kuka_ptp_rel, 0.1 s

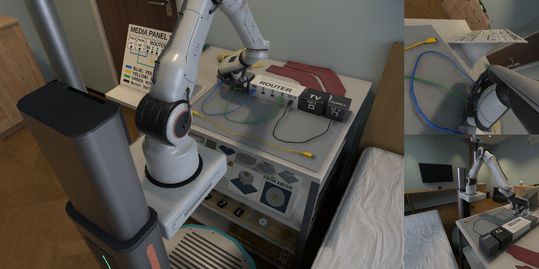R joints -1 36 106 -95 -48 37, 661 150 55, 38 3 -93, 0 100 4, 10, tips 24 44 155, 25 89 157, 9 61 105, -14 57 94, -30 55 85. Torso joints 545. Base. Camera -374 -469 797, 59 48 -65, 58 -81 -8

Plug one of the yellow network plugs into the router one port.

PTP_REL {A1 -0.03, A2 -0.11, A3 -0.27, A4 -1.44, A5 -1.12, A6 0.95}
GRIP(9.9)
